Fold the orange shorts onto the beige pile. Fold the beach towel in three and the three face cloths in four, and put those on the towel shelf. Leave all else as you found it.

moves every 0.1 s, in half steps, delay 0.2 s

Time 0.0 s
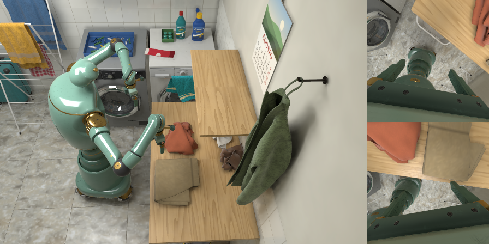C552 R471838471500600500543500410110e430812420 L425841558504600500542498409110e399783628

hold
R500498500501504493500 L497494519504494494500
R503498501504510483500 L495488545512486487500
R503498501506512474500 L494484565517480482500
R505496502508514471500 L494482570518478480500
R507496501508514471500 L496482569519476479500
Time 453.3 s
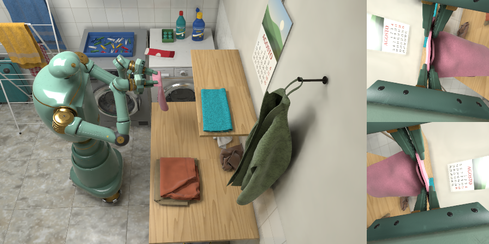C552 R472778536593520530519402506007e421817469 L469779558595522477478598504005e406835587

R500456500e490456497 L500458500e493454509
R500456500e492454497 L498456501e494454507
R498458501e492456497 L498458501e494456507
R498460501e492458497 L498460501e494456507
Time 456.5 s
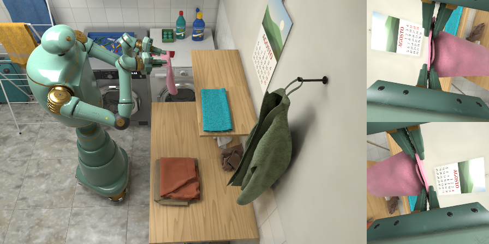C552 R487744539593521530520402506007e429780470 L483746561595522476478598504005e415798598

B527506500
B527506500
B526505499
B525505499
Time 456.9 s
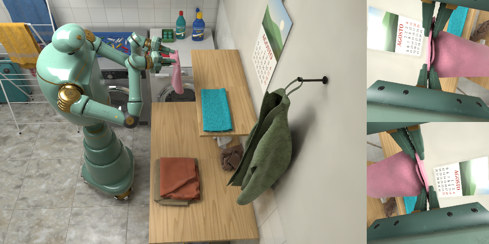C552 R498744542593521530520402506007e440780473 L495746564595522476478597504005e427798601

B523505500
B520504500
B518504499
B514503499
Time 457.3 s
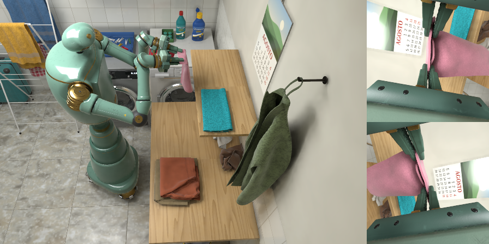C552 R509744544593521530520402506007e450780475 L506746566595522476478597504005e437798603

B511502500
B508502500
B504501500
hold
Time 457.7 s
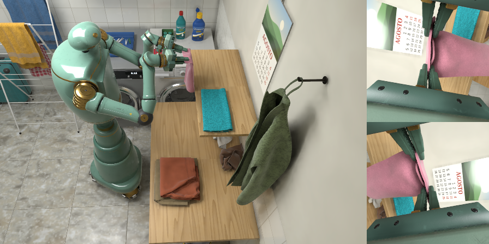C552 R515744546593521530520402506007e456780477 L512746568594522476478597504005e444798605

hold
hold
hold
hold
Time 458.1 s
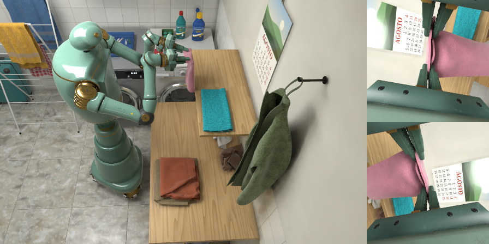C552 R516744546593521530520402506007e457780477 L513746568595522476478598504005e445798605

hold
hold
hold
hold
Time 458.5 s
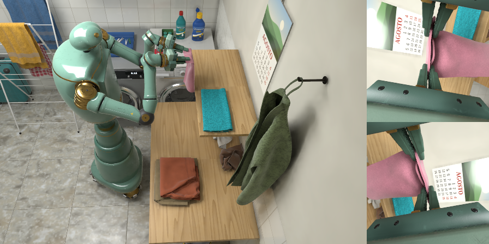C552 R516744546593521530520402506007e457780477 L513746568594522476478598504005e445798605

hold
hold
hold
hold
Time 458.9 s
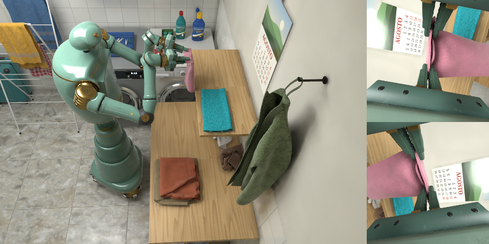C552 R516744546593521530520402506007e457780477 L513746568594522476478598504005e445798605

hold
hold
hold
hold
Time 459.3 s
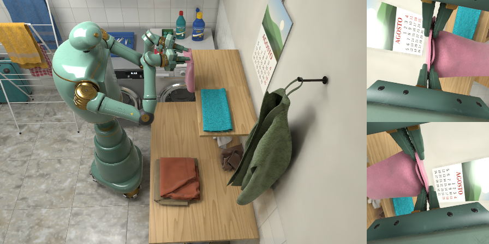C552 R516744546593521530520402506007e457780477 L513746568594522476478598504005e445798605

hold
hold
R519498503 L520500502
R539496506 L541500505
